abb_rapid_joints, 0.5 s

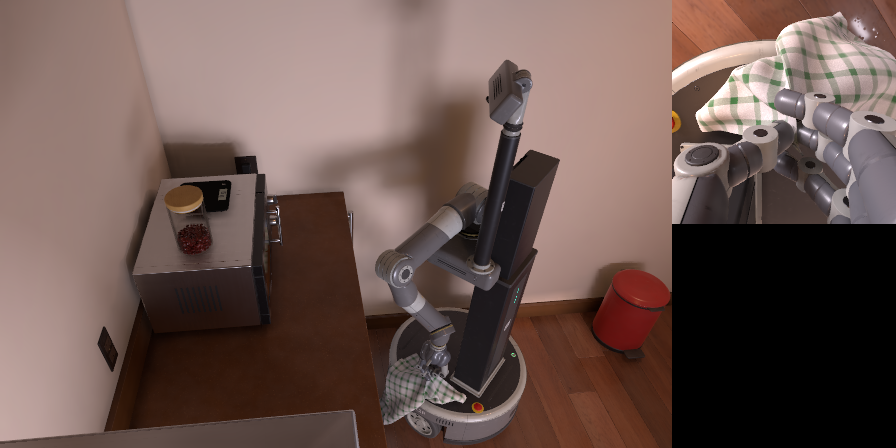R joints -78 95 14 116 36 -41 65, 5 229 400, 0 1 -100, 100 0 0, 0, tips 0 -4 173, 30 1 174, 0 18 179, -30 1 173. Torso joints 709. Camera -479 1373 2166, 50 -58 -64, -77 -64 -1
MoveAbsJ [-77.7,95.3,14.4,116.4,35.7,-40.6,65.3], vmax, fine, tool0;
g_MoveTo 0.0;
Set_thumb [0.0,-3.6,172.5];
Set_index [30.3,1.0,173.6];
Set_middle [0.0,18.0,179.1];
Set_ring [-30.3,1.1,173.4];
Set_torso [708.6];

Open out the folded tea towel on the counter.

MoveAbsJ [-77.8,96.1,14.3,115.5,35.6,-40.4,65.3], vmax, fine, tool0;
Set_thumb [0.0,9.2,165.5];
Set_index [30.3,1.3,174.3];
Set_middle [0.0,1.6,173.6];
Set_ring [-30.3,1.4,173.3];
Set_torso [766.0];
